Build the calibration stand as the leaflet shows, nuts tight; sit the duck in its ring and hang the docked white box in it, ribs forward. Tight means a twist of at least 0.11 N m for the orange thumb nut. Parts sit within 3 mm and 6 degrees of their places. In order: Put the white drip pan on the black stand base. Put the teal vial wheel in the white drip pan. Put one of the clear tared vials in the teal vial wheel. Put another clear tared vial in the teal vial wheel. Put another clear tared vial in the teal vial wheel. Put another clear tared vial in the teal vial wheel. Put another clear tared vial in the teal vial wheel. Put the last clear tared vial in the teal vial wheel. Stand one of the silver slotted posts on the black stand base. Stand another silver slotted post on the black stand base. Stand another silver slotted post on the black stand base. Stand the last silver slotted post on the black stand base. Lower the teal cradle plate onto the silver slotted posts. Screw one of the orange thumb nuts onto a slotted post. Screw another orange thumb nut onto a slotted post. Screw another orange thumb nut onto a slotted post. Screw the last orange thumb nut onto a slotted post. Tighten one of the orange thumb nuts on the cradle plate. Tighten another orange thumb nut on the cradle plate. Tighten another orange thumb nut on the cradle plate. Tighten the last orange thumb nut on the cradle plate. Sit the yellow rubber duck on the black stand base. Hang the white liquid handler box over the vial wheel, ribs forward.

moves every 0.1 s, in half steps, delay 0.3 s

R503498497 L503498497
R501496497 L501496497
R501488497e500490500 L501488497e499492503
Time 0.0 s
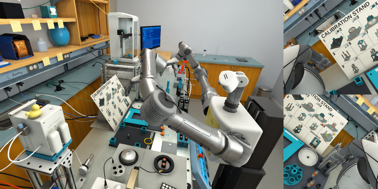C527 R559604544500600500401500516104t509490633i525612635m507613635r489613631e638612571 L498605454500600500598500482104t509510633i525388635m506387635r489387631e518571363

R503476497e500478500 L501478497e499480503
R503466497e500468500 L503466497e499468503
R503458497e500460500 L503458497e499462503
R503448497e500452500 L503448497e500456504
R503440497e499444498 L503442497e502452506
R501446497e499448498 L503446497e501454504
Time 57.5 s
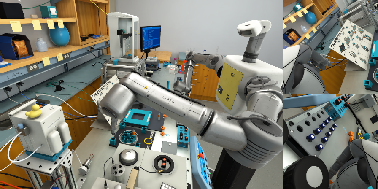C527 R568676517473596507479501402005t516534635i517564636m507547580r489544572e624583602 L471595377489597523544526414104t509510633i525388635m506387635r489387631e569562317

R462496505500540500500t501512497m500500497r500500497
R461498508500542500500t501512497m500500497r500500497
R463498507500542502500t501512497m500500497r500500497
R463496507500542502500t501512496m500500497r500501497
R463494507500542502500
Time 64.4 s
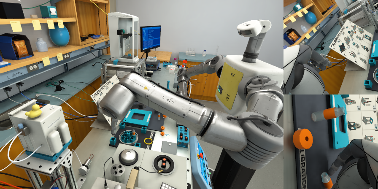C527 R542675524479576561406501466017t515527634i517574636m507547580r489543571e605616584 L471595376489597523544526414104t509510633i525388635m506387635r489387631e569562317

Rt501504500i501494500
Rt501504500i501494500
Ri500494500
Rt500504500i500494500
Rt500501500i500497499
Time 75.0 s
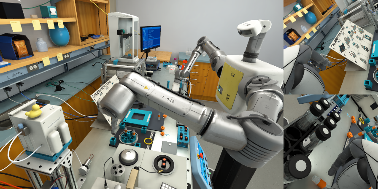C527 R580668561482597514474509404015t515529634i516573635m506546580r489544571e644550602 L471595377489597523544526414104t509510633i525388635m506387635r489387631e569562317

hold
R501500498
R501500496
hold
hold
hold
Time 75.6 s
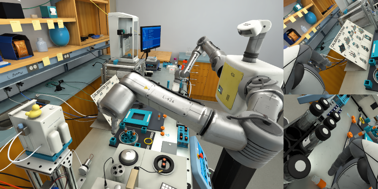C527 R579668560482597514474509404015t515529634i516573635m506546580r489544571e644550602 L471595377489597523544526414104t509510633i525388635m506387635r489387631e569562317

R502516500496496501500t500499500i500501500
R500534498492492502500
R500540498
R500534500498496500500
R502520500
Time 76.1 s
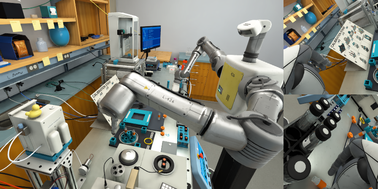C527 R579669560482597513475508404015t515529634i516573635m506546580r489544571e644552602 L471595377489597523544526414104t509510633i525388635m506387635r489387631e569562317

hold
hold
hold
Rt500502500i500499500
Rt501505500i500496500
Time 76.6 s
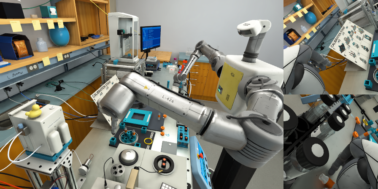C527 R579677560481598510478505402016t515528634i516574635m506547580r489544571e642559603 L471595377489597523544526414104t509510633i525388635m506387635r489387631e569562317

hold
Rt501504500i500496500
Rt501503500i500496500
Rt501503500i500496500
Rt500503500i500495500
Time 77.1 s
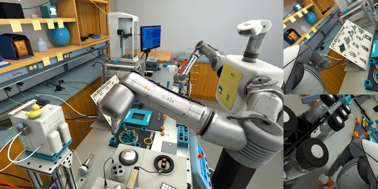C527 R579677560481598510478506403011t516532634i517571635m506547580r489544571e643559603 L471595377489597523544526414104t509510633i525388635m506387635r489387631e569562317

Rt500503500i500495500
Rt500504500i500497500
Rt500503499i500496499
Rt500507497i501492497m500500497r500500498
Rt501511496i502489496r500500497
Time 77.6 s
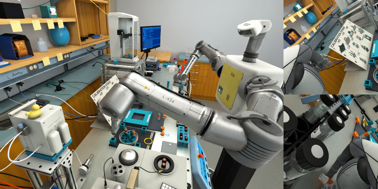C527 R579676560481598510478506403004t516536634i517566636m506547580r489544571e643559603 L471595377489597523544526414104t509510633i525388635m506387635r489387631e569562317

R502494500t501511497m500500496r500500497
R501472498500504500500t501512497m500500497r500500497
R497452497500510500500t501511497m500500497r500500497
R484452487500518502500t501511497m500500497r500500497
R473462474500524502500t501511497m500500497r500501497
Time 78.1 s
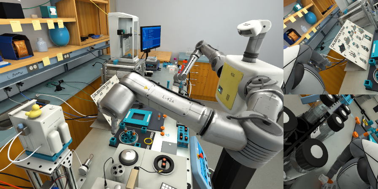C527 R579676560481598510478506403003t516536634i517564635m506547576r489544568e643559603 L471595377489597523544526414104t509510633i525388635m506387635r489387631e569562317

R465472461500528500500t501511497m500500497r500501497
R457478453498534500500t501511497m500500497r500501497
R450484451499538502500t501511497m500500497
R446488450499540504500t501511497m500500497r500501498
R446490452501538504500t501511497m500501498
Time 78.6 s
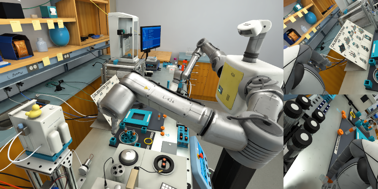C527 R573666554484598514460507408002t516537634i517564635m507547572r489545563e644554603 L471595376489597523544526414104t509510633i525388635m506387635r489387631e569562317

R446492452500538502500t501510497m500501498r500502499
R446494450500540502500t501510497
R444500450500540502500t501510497
R446504452500538502500t501510497
R451506453500534502500t501510497
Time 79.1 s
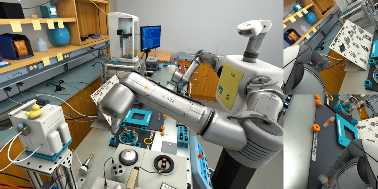C527 R559663542489598518432506427003t516537634i517564635m507548568r489547560e645578604 L471595377489597523544526414104t509510633i525388635m506387635r489387631e569562317

R463506462500526502500t501510497
R482502478t501510497
Rt501510497
Rt501510497
Rt501510497
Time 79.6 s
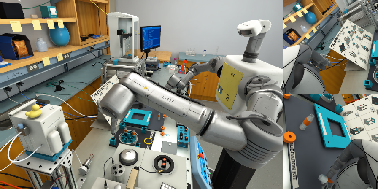C527 R547665532494598521414505450003t516537634i517564635m507548567r489547560e636607597 L471595377489597523544526414104t509510633i525388635m506387635r489387631e569562317

Rt501510497
Rt501510497
R500500500t501510497
R502500501t501510497
Rt501510497
Rt501510497
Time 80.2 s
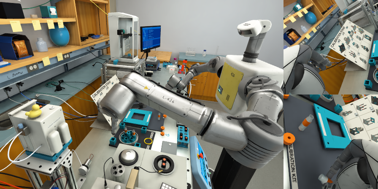C527 R547665532494598521414505450003t516537634i517564635m507548567r489547560e635609596 L471595376489597523544526414104t509510633i525388635m506387635r489387631e569562317

Rt501511497
R502500500t501511496
Rt501510497e484478508
Re465444517
Re458426521
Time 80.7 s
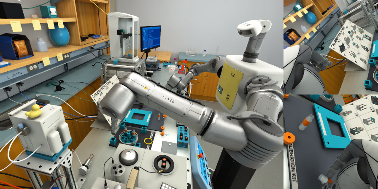C527 R547665532494598521414505450002t516538634i517564635m507548567r489547560e635609596 L471595377489597523544526414104t509510633i525388635m506387635r489387631e569562317

Re457424517
Re458428513
Re459432508
Rt501510497e462442504
Re461446500
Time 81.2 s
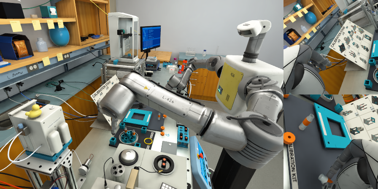C527 R547665532494597521414505450002t516538634i517564635m507548567r489547560e628596600 L471595377489597523544526414104t509510633i525388635m506387635r489387631e569562317

Re463448499
Re464452497
Re472468495
hold
hold
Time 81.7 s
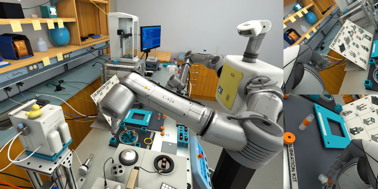C527 R547665532494598521414505450002t516538634i517564635m507548567r489547560e619581601 L471595377489597523544526414104t509510633i525388635m506387635r489387631e569562317

hold
hold
Re489494497
Re480482495
Re474470494
Re471468493
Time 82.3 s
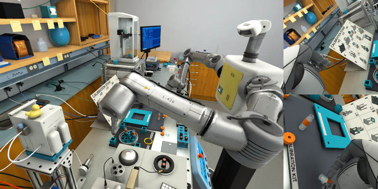C527 R547665532494598521414505450002t516538634i517564635m507548567r489547560e616577601 L471595377489597523544526414104t509510633i525388635m506387635r489387631e569562317

Re471470493
hold
hold
R502498500500502498500
hold
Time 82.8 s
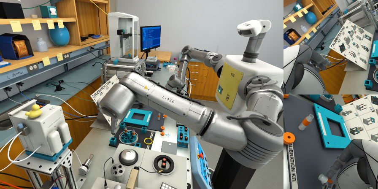C527 R547665532493598521414505450002t516538634i517564635m507548567r489547560e611570599 L471595377489597523544526414104t509510633i525388635m506387635r489387631e569562317

R502498500500500500500
hold
R501504496500506500500e486506495
R495514487500520500500e466526486
R489524480500530500500e454542481
R483530475500536500500e449552478
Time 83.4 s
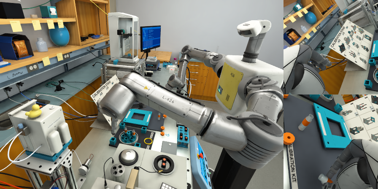C527 R547665532494598521413506450002t516538634i517564635m507548567r489547560e610569599 L471595377489597523544526414104t509510633i525388635m506387635r489387631e569562317

R487528481500530502500e454550474
R495522487502518501500
R503518495
R504512499
R502508501
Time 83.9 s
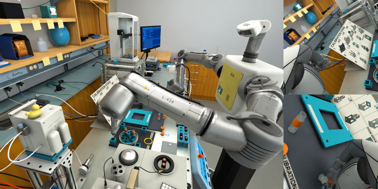C527 R543672527500598521404506473002t516538634i517564635m507548567r489547560e601578595 L471595376489597523544526414104t509510633i525388635m506387635r489387631e569562317

hold
R502500500
Rt501511496
hold
Rt501506498i501495498
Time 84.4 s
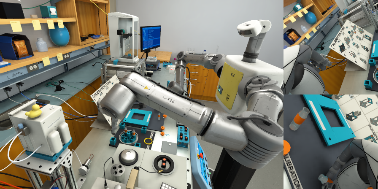C527 R544674527500598522403506474002t516538634i517564635m507548567r489547560e599581594 L471595376489597523544526414104t509510633i525388635m506387635r489387631e569562317

Rt500501500i500499500
Rt500499500i500501500
Rt500499500
Rt500499500
Rt500499500i500501500
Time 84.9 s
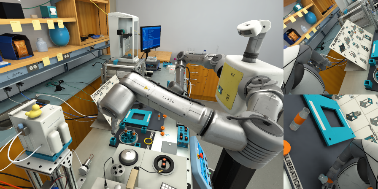C527 R544674527500598522404506474004t516537634i517565635m507548567r489547560e599582594 L471595376489597523544526414104t509510633i525388635m506387635r489387631e569562317

Rt499495500i499504500
Rt498491500i499508500m500499505r500498505
Rt499493500i499506500m500499504r500497507
Rm500499508r500497507
Ri500501500m500500504r500499506
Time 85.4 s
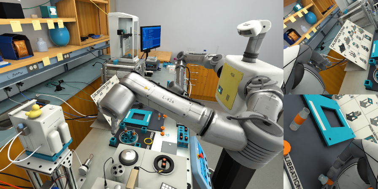C527 R544674527500598522404506474009t516533634i517568635m507548568r489547560e599582594 L471595376489597523544526414104t509510633i525388635m506387635r489387631e569562317

Rm500500503
R502488500m500500502
R502468500502500501500r500500501
R501458498512500505500m500500502
R503466497525498510500m500500502
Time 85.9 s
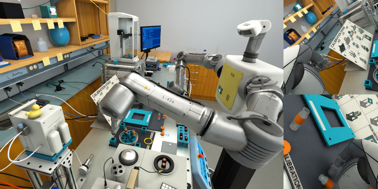C527 R544674527500598522404506474017t515527634i516574635m507547575r489544570e599582594 L471595376489597523544526414104t509510633i525388635m506387635r489387631e569562317

R505480495534498512500m500500502
R504492493538498513500m500500502e446536464
R504498493538498513500m500501502e442540459
R506498492539498515500
R509500494536498513500
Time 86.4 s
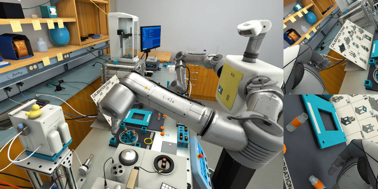C527 R544666526493592539403503474017t515527634i516574635m507546578r489544571e596582592 L471595376489597523544526414104t509510633i525388635m506387635r489387631e569562317

R511504495532498511500
R510506498522498507500
R506502499513500503500
R504500499504500501500
R502500500
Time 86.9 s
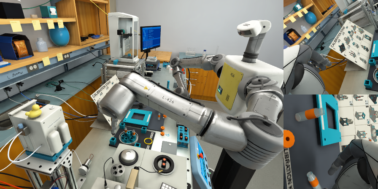C527 R545666526483575563404501473017t515527634i516574635m507547580r489544571e584592583 L471595376489597523544526414104t509510633i525388635m506387635r489387631e569562317

hold
R500508502
R497526503500502500500e494510491
R495540503e493516487
R496542501
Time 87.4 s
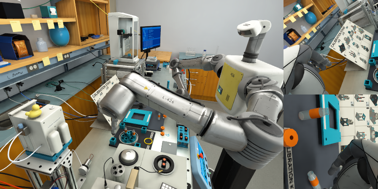C527 R545667525482573566404501473017t515527634i516574635m507547580r489544571e583595581 L471595376489597523544526414104t509510633i525388635m506387635r489387631e569562317

R500530500
R502514500
hold
hold
hold
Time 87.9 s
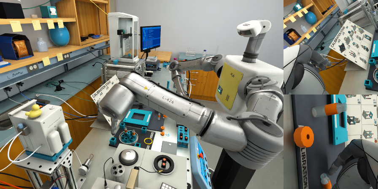C527 R544675526483573566404501474017t515527634i516574635m507547580r489544571e582599578 L471595376489597523544526414104t509510633i525388635m506387635r489387631e569562317

Rt501502500i500497500
Rt501504500i500496500
Ri500495500
Rt501503500i500495500
Rt500503500i500495500
Ri500495500
Rt500503500i500495500
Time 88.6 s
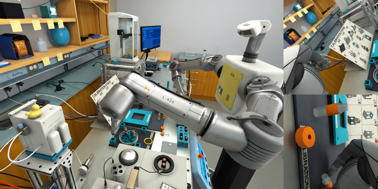C527 R544675526483573566404501473012t515531634i517570635m507547580r489544571e582599578 L471595376489597523544526414104t509510633i525388635m506387635r489387631e569562317

Rt501503500i501495500
Rt500499500i500499499
Rt500503499i501495498
Rt500508498i501491497m500500497r500500497
Rt501512497i502490497
